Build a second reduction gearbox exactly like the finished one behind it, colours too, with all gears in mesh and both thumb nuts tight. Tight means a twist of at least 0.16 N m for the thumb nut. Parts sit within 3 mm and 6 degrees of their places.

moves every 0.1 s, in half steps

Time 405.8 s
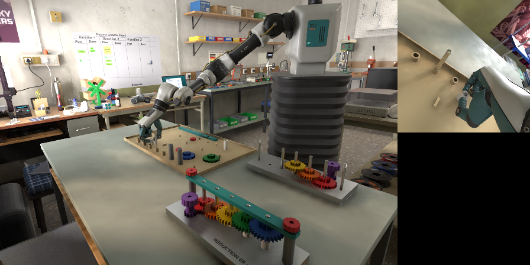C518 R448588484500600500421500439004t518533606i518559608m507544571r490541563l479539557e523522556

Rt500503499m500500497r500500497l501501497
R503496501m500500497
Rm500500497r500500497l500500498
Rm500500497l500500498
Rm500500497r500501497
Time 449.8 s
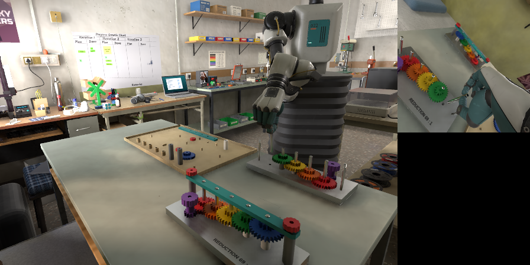C518 R552562421495600498447496416000t518535606i519554608m507545564r490542557l478541552e590544513

R502506499499500503500
R502510499
R503516501500500504500
R502518499498500505500
R503522501
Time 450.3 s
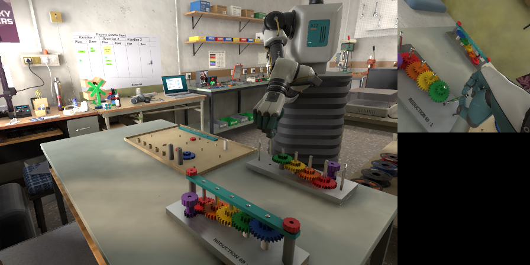C518 R552566421493600497447494416000t518535606i519553608m507545564r490542557l478541552e591544515

R503520501
R501516502
R501514502
R502508504
R503502503
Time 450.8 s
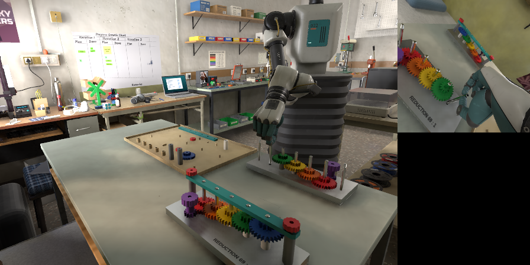C518 R552571421492600497447493416000t518535606i519553608m507545564r490542557l478541552e591545516

R503498501
hold
hold
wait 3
R501498502
R501500502
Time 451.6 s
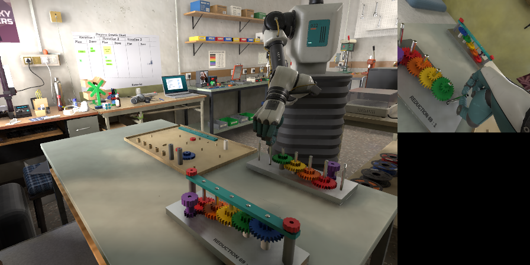C518 R552571421492600497447493416000t518535606i519553608m507545564r490542557l478541552e591545516

R503502501
R503502501
R503502501
R503502503
hold
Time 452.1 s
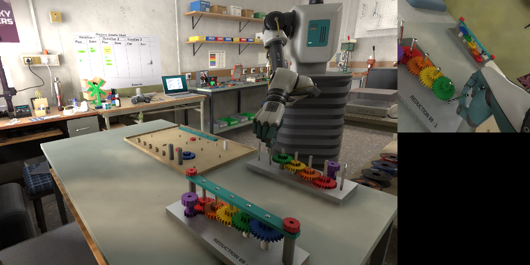C518 R552572421492600497447493416000t518535606i519553608m507545564r490542557l478541552e591546517

R505498502
R504500500
R505502502
R505502502
R504500500
